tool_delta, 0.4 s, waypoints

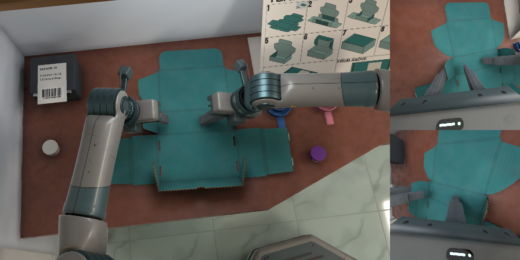R 28 1055 395, -50 86 5, 86 50 11, 0. L -108 1023 382, 26 94 22, 96 -27 0, 55. Base. Camera 1072, 0 94 33, 100 0 0

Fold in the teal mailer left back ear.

R500507510499500500500 L503508495500497499499
